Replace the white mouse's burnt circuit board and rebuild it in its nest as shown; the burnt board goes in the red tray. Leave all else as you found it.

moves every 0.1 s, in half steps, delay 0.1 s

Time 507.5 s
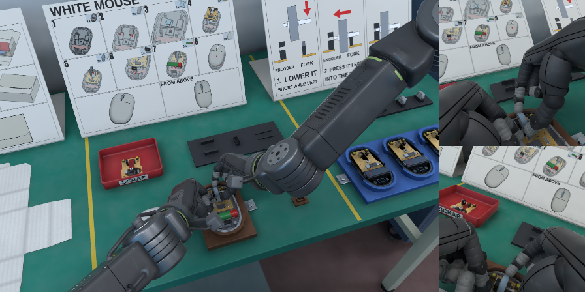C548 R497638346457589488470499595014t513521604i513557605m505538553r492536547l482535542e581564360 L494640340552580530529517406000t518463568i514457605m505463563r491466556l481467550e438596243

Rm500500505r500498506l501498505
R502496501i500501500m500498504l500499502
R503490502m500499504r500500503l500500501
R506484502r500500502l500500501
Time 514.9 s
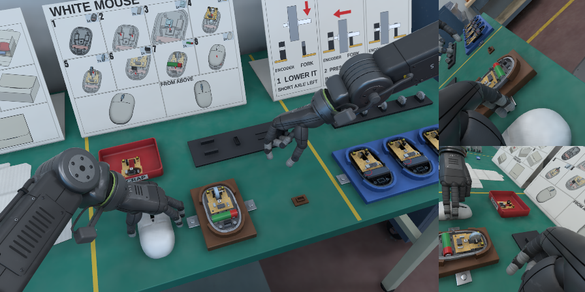C548 R527625355480590462412501547015t513520604i513559605m505537562r492533556l483532550e623553358 L468642328500600499404500471075t512504605i520417605m505416605r491466556l482468550e437587252

L501510498
L501510498
L501510498
L501506498
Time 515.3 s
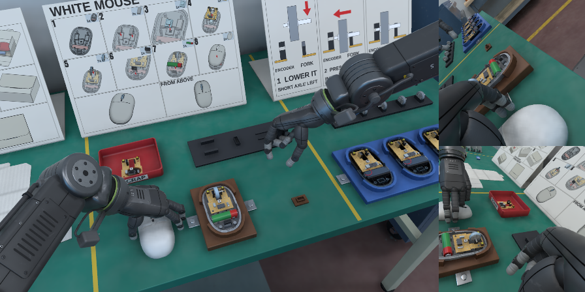C548 R527625355480590462412501547015t513520604i513559605m505537562r492533556l483532550e623553358 L468645328500600499404499471075t512504604i520417605m505416605r491466556l482468550e437588252

hold
hold
hold
Lt500494500i500506500m500505500
Lt500489500i500511500m500511500
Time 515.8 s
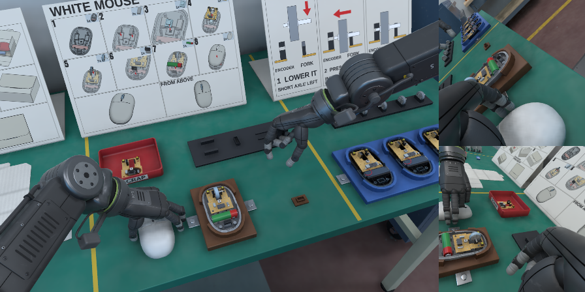C548 R527625355480590462412501547015t513520604i513559605m505537562r492533556l483532550e623553358 L468646328500600499404499471075t512504604i520417605m505417605r491466556l482468550e438588252

Lt500489500i500511500m500512500
Lt500496500i500501500m500502500r500500499
Lt501492501i500502501m500501500r500500498l501499498
Lt501487500i500504500m500502499r500500497
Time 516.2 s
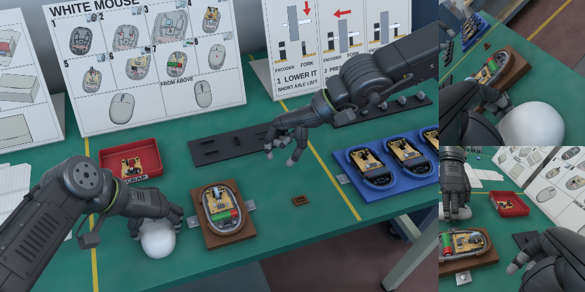C548 R527625355480590462412501547015t513520604i513559605m505537562r492533556l483532550e623553358 L468646328500600499404499471060t512498604i520424605m505424605r491466555l482467550e438588252

Lt501489500m500504499
Lt500489500i499507500m500506500r500500498l501500498
Lt500489500i499508500m500507500r500500498
Lr500500498l500500498
Lr500500498l500500498
hold
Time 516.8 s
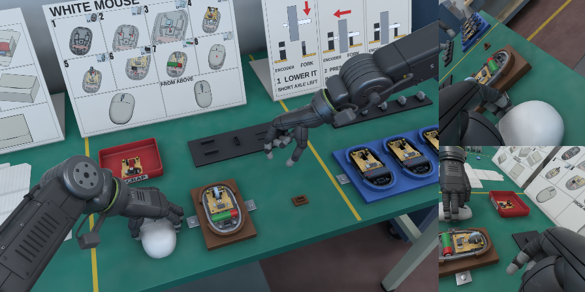C548 R527625355480590462412501547015t513520604i513559605m505537562r492533556l483532550e623553358 L468646328500600499404499471058t513496605i520425605m505425605r491466551l482467546e438588252

Lr500500498l500500498
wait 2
L501494498r500499498l500499499
L501488498
L501484498
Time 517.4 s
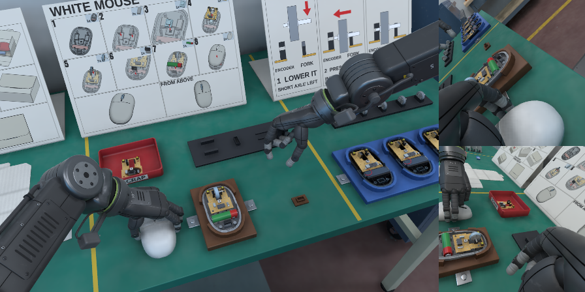C548 R527625355480590462412501547015t513520604i513559605m505537562r492533556l483532550e623553358 L468645328500600499404499471058t513496605i520425605m505425605r492466548l482466543e438588252

L504480498
L510472500e499486502
L517464504
L521458505
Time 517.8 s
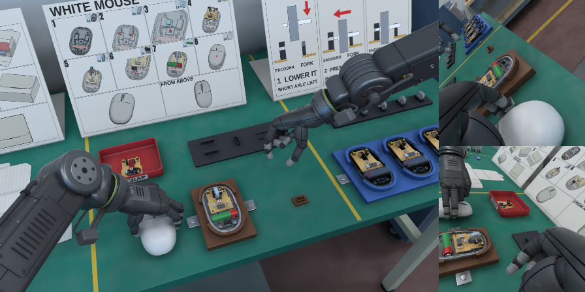C548 R527625355480590462412501547015t513520604i513559605m505537562r492533556l483532550e623553358 L468642328500600499404499471058t513496605i520425605m505425605r492465548l482466543e437587252

L524456507
L533462508
L545470512501500498500
L554474513
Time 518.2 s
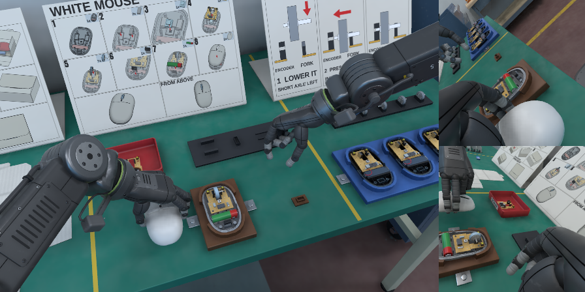C548 R527625355480590462412501547015t513520604i513559605m505537562r492533556l483532550e624553358 L473635330499600499404499471058t513496605i520425605m505425605r492465548l482466543e437584253

L556478514e505486528
L556484514
L554490513
L554496513
